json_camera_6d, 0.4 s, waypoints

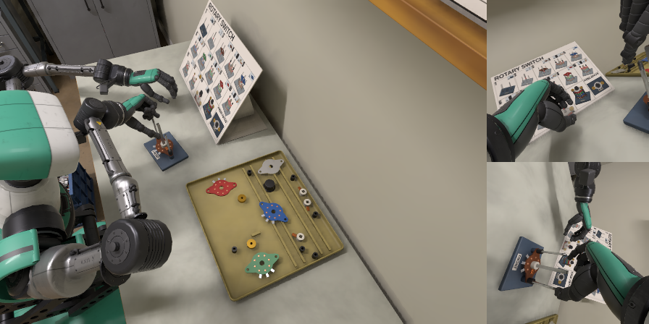R -256 -110 890, 63 36 69, -19 -79 58, 45, tips 15 5 124, 15 88 125, 6 44 74, -10 40 66, -22 39 59. L -253 -221 1039, 63 57 53, -78 47 42, 20, tips 15 -30 124, 21 -64 125, 4 -65 125, -12 -65 122, -27 -67 109. Base. Camera 806, 2 -58 -82
{"right": {"position": [-0.256, -0.110, 0.890], "rotation": [-0.754, 0.497, 0.429, -0.188, -0.789, 0.585], "gripper": 0.045, "thumb": [0.015, 0.005, 0.124], "index": [0.015, 0.088, 0.125], "middle": [0.006, 0.044, 0.074], "ring": [-0.010, 0.040, 0.066], "little": [-0.022, 0.039, 0.059]}, "left": {"position": [-0.253, -0.221, 1.039], "rotation": [0.009, 0.677, -0.736, -0.780, 0.465, 0.418], "gripper": 0.020, "thumb": [0.015, -0.030, 0.124], "index": [0.021, -0.064, 0.125], "middle": [0.004, -0.065, 0.125], "ring": [-0.012, -0.065, 0.122], "little": [-0.027, -0.067, 0.109]}, "base": [0.000, 0.000, 0.000]}

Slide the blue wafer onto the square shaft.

{"right": {"position": [-0.253, -0.124, 0.868], "rotation": [-0.758, 0.487, 0.434, -0.175, -0.793, 0.584], "gripper": 0.045, "thumb": [0.015, 0.005, 0.124], "index": [0.015, 0.088, 0.125], "middle": [0.006, 0.043, 0.073], "ring": [-0.010, 0.040, 0.066], "little": [-0.021, 0.039, 0.059]}, "left": {"position": [-0.252, -0.221, 1.038], "rotation": [0.009, 0.677, -0.736, -0.780, 0.465, 0.418], "gripper": 0.020, "thumb": [0.015, -0.029, 0.124], "index": [0.021, -0.064, 0.125], "middle": [0.004, -0.064, 0.125], "ring": [-0.012, -0.065, 0.122], "little": [-0.027, -0.067, 0.109]}, "base": [0.000, 0.000, 0.000]}
